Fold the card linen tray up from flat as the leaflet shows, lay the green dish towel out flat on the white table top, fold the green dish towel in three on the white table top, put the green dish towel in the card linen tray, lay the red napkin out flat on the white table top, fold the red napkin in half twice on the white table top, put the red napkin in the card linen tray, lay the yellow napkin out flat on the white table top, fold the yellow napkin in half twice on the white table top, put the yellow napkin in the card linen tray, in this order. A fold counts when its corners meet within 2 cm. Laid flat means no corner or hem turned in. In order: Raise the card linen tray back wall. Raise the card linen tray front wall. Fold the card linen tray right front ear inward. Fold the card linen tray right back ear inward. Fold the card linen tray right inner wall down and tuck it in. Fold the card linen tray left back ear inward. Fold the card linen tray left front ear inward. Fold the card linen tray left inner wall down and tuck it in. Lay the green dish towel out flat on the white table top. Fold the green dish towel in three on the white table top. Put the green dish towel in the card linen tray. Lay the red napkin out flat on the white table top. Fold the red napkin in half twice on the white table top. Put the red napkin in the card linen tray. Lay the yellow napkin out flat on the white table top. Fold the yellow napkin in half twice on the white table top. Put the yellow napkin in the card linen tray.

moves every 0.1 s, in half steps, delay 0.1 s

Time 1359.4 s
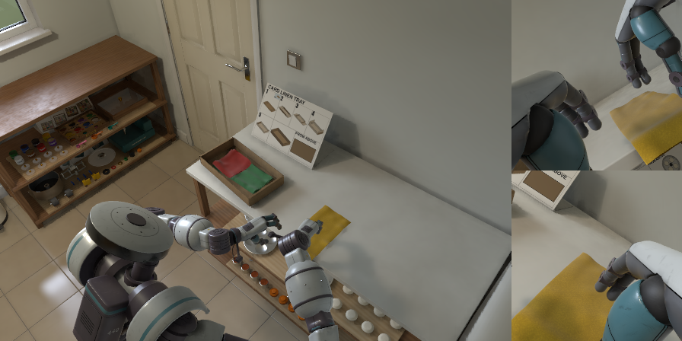C545 R530857502509597523558476578092t521501654i530615655m506613655e532834360 L494862516552580530436560453062t521483653i530401655m506401654e358872550

R488510463519490493500t500503500i500496500m500495500 L520514485499506496500
R487514466521492493500t500503500i500496500m499495500 L522516483499508494500
R489516467521492493500t500503500i500496500 L520516483499508494500
R490520471519492493500t500503500i500496500m500496500 L520518485499506496500t500501500m500499500e501506494
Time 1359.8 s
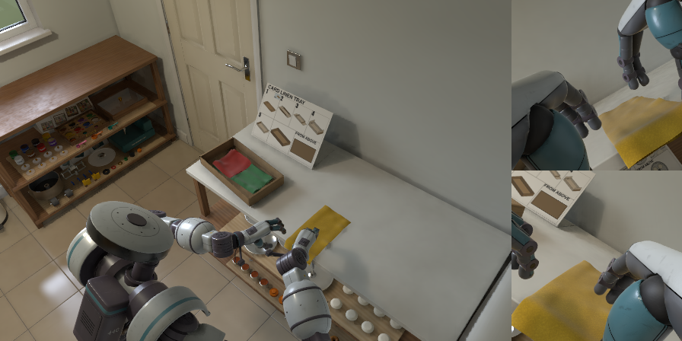C545 R527859495513592537551462577083t521505654i530610655m506607655e527833343 L498865512556578527435562455063t521483653i530400654m506401654e358875548

R492522477519492493500t500503500i500495500 L518518487499506496500e503504495
R493526483517492495500t500503500i500495500m500497500 L518516487499506494500e501504496
R496526486517492495500t500504500i500496500 L518516487499506496500e501508494
R498524490517494493500i500497500m500498500 L519514489499506496500e503506493
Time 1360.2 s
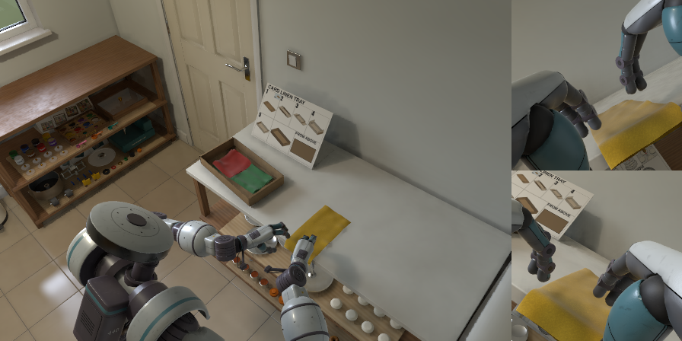C545 R525863491514586549545450574075t521509654i530604655m506604655e522833331 L502868509560577524435564458064t521484653i530400654m506400654e359876546

R499526492515496494500t500504500 L517514491499504496500
R499530496513498494500t500504500i500498500m500498500 L515514494501502496500
R504530499513500492500t500499500i501500500m500499500 L516514496
R504532499513500492500t500503500i500497500m500498500 L516516496502500498500
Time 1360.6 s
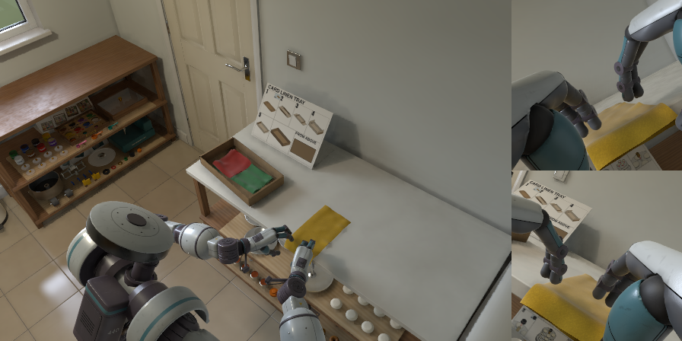C545 R525868490517580558540441570068t521513654i530602655m506602655e518837326 L506871508562575523436565460064t521484653i530400654m506400654e360878545

R504534501513500494500t500501500i500499500m500499500 L518516497501500496500
R504530501511500494500t500501500e477538495 L516514498
R502518502t500505500i500497500m500498500
Rt500501500i500500499m500500499 L502502502
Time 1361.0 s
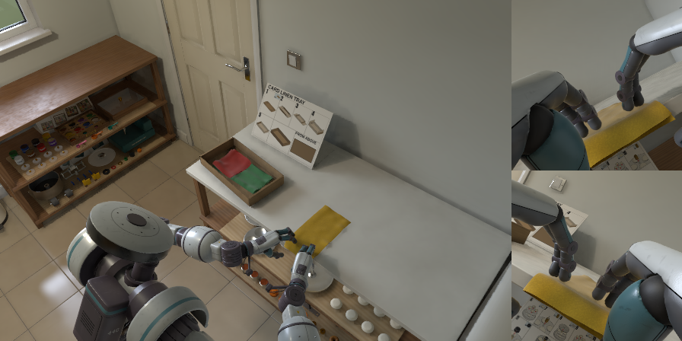C545 R527874491520574564537433565066t521514654i530600655m506601655e513845324 L509874507563574523437567460064t521484653i530400654m506400654e361880542

R500500500i500501500m500501500
Rt500499500i500502500m500501500
R500502500502500500500t500500499i500500501 L500500500502500498500
R502504500506500497500t500501500i500499500m500499500 L500504500503500495500
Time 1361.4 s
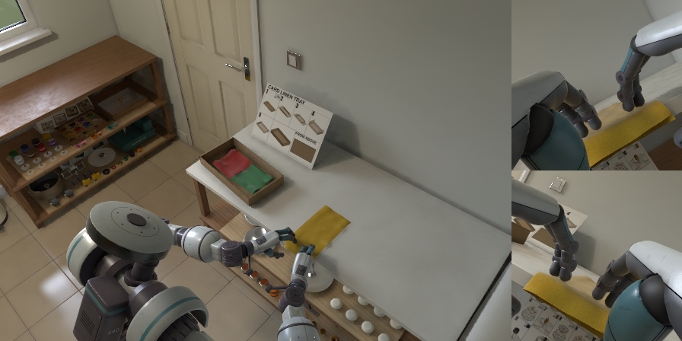C545 R527874491521574565537433564065t521515654i530601655m506601655e512846324 L509874507564574523437567460064t521484653i530400654m506400654e361880542

R502506498509500495500 L498506500507500491500t500499500m500501500
R500506498513500494500 L498508500508500489500
R500508498515500492500 L498510500508500487500m501500500
R502510500515500492500t500504500i500497500m500499500 L498510500508500485500t501496500i500503500m500501500e480514487
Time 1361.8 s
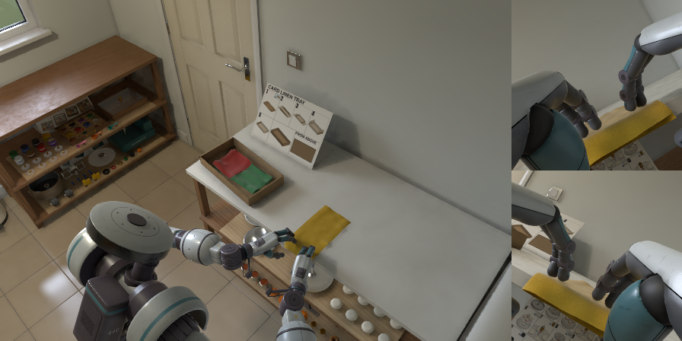C545 R527875490523568570534427560063t522516653i530600655m506600655e508851322 L509875507568568527442572463063t521484653i530400654m506400654e359882541

R502512500515502492500t500502500i500498500m500498500 L498510502510500484500t500499500i500502500m500502500e480512489
R502510500513502492500t500503500i500498500 L498510502508500487500t500497500i500502500
R500508500509500495500t500499500 L498508500507500491500t500501500m500501500
R500504500506500497500
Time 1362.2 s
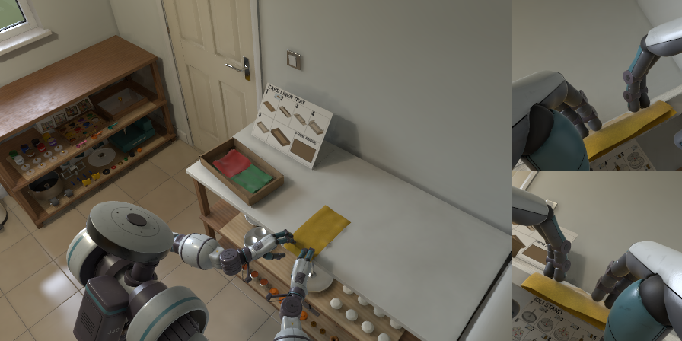C545 R527876491527560575530420552059t522519654i530598655m506598655e498864321 L509876508574560530449580467059t521481653i530402655m506402654e355885538

Rt500499500 L500502500502500498500t500501500
hold
hold
hold
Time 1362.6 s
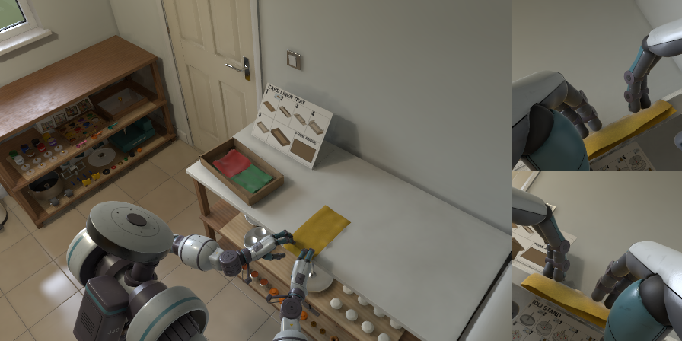C545 R527877491527558576530419551060t522518654i530597655m506598655e494868322 L509877508575558531450581468060t521482653i530403655m506402654e354886537

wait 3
R502502500 L502502500
R502504502 L502504502
hold
R500504500 L500504500
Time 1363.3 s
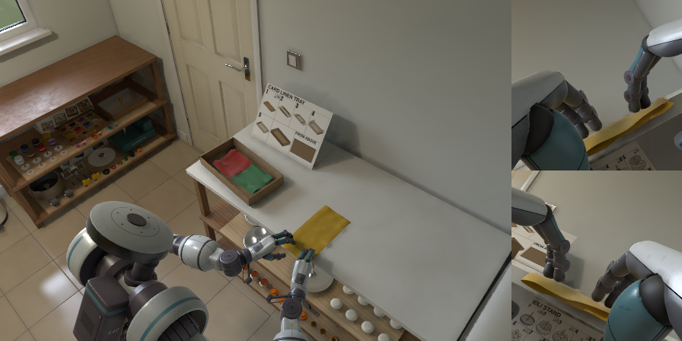C545 R528877491527558576530419551060t522518654i530597655m506598655e494868322 L509877508575558531450581468060t521482653i530403655m506402654e354886537

hold
L500504500
hold
L500504500
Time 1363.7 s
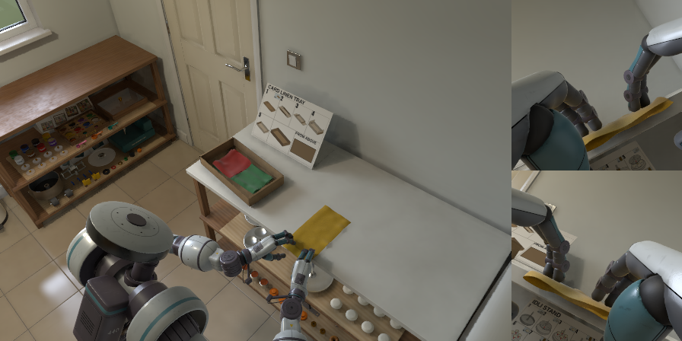C545 R527877491528558577529419551060t522518654i530597655m506599655e494869322 L509878508575558531450581468060t521482653i530403655m506401655e354886537

Rm500498500
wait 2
Lm500502500
hold
R500502502502500500500m500497499 L500502502500500498500
R502502502508500497500 L501502504503500493500
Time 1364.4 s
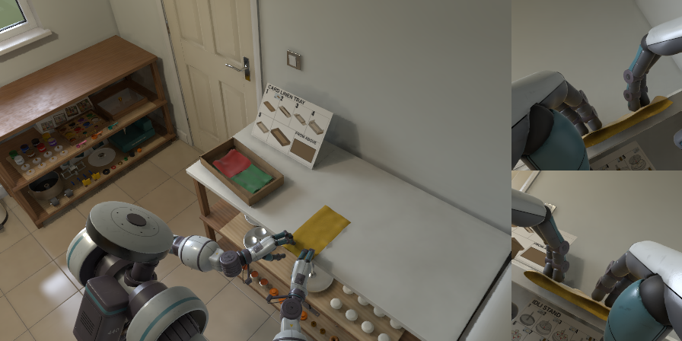C545 R527877491528558577529419551060t522518654i530597655m506599655e494869322 L509878508575558531451581469060t521482653i530403655m506401655e354886537

R504504501511500492500 L501504506508500489500m500503500
R504504501513500492500i500501500 L501506504508500487500
R502504500511500494500t500503500i500498500m500498500 L500506502506500489500t500498500i500502500m500503500
R502502502508500497500t500502500i500499500m500500501 L502500502505500493500i500501500m500501500
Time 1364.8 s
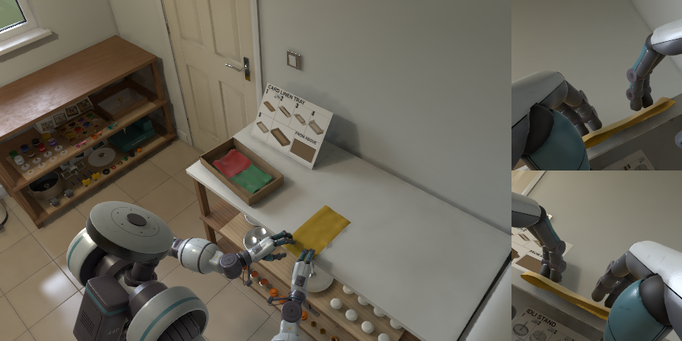C545 R528878491530551581526414545059t522518654i530598655m506597654e483879324 L509878509579551533457586472059t521482653i530403655m506402655e351888535

R503496504t500505499i500497500m500499500 L504494501t500495500i500503500m500502500
R503494506t500501500 L504492501t500499500i500502500m500502500
R501492506t500504500i500495500m500495500 L504490501t500496500i500505500m500505500
R501492504t500504500i500495500m500492500 L505490503t500496500i500505500m500505500
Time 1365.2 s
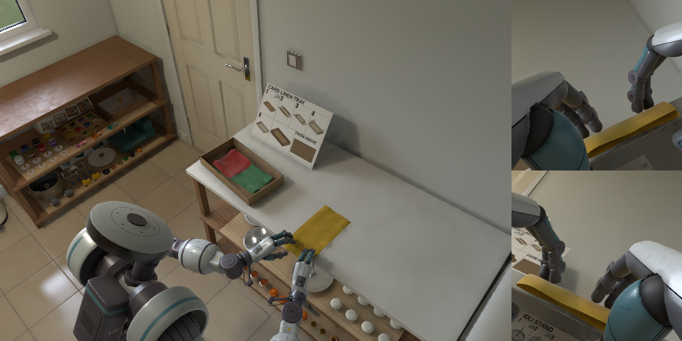C545 R529877492530549582525413543054t522521653i530595655m506596654e478884326 L510877509580549534459587474054t521479653i530405655m506405655e352889534

R503490504i500495500m500495500 L505492503i500505500m500505500
Rt500504500i500495500m500495500 L502496502t500496500i500505500m500506500
Rt499504500i500496500m500496500 Lt500496500i500504500
Ri500497500 L500498500
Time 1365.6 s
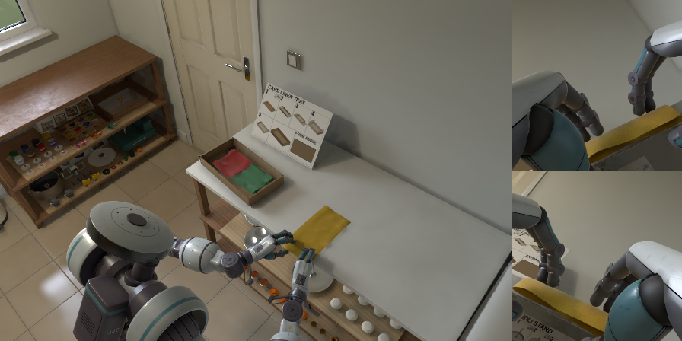C545 R529876492530549582525413543042t522526653i530588655m506589654e480883326 L511876510580549534459587474042t522474653i530412655m506412655e352888534

Rt500501500m499500500 Lt500501500i500501500
Rt500504499i500496499m500499499 Lt500497499i500503499m500502499
Rt500501500i500499500m500499500 Lt500499500i500501500m500501500
Rt500502500i500499500m500499500 Lm500501500
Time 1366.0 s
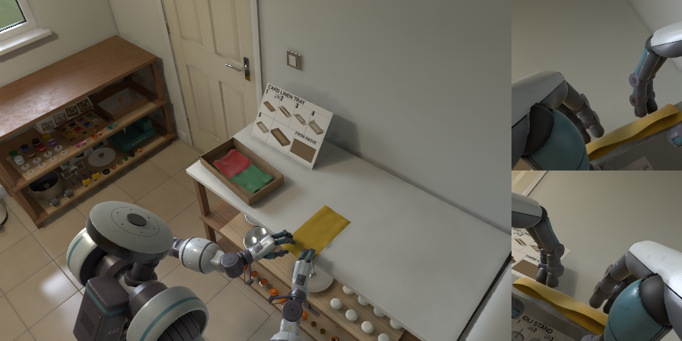C545 R529876492530549582525413543036t521530653i530585654m506587654e480883326 L511876510580549534459587474037t522472653i530415654m506414654e352888534

Rt500504500i500498500m500499500 Lt500496500i500502500m500502500
Rt500500501i500501500 Lt500499500i500499500m500499500
Rt500499500m500500501 Lm500499500
hold
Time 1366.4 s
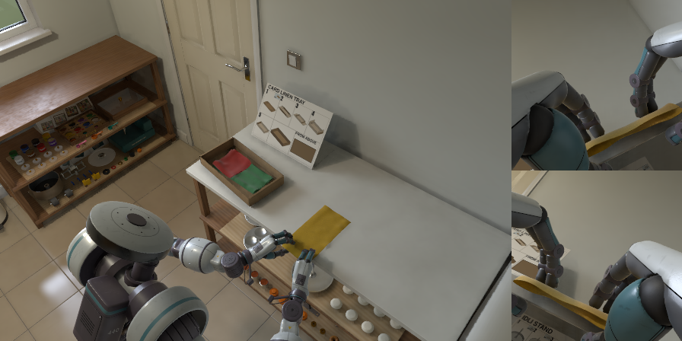C545 R529875492530549582525413543034t521531653i530585654m506586654e480883326 L511876510580548534459587474035t522470653i530415654m506414655e352888534

hold
hold
hold
Rm500499499
hold
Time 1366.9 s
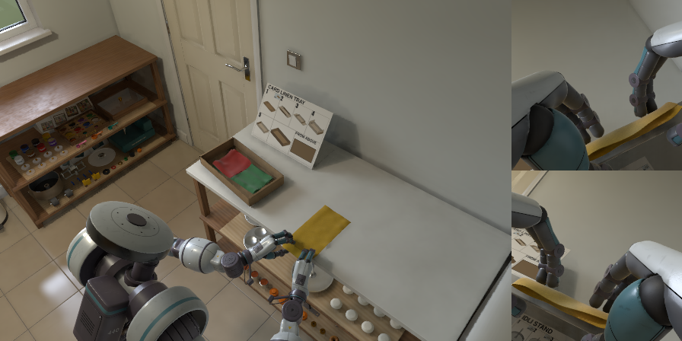C545 R529875492530549582525413543036t521530653i530586654m506587655e480883326 L511876510580549534459587474036t522470653i530414654m506413655e352888534

hold
hold
Rm501499500
hold
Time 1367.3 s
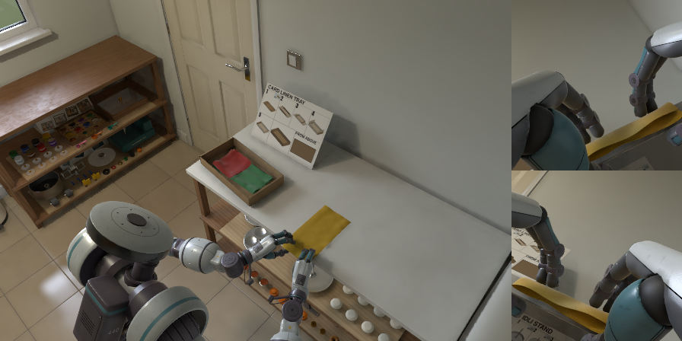C545 R529876492530549582525413543036t521530653i530586654m506586654e480883326 L511876510580549534459587474036t522470653i530414654m506413655e352888534

hold
Rm500499500 L500502500
R500502502 L502506502
R502502502 L502506502e503496504
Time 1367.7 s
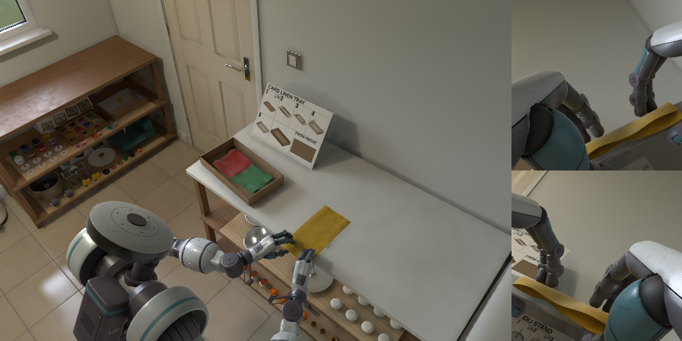C545 R529875492530549582525413543036t521530653i530586654m506586654e480883326 L511876510580549534459587474037t522470653i530414654m506413655e352888534

R505502503 L503504504m500501500
R507502503m499499500 L503504506
R507502503 L503504508
R506502501 Lm500502499
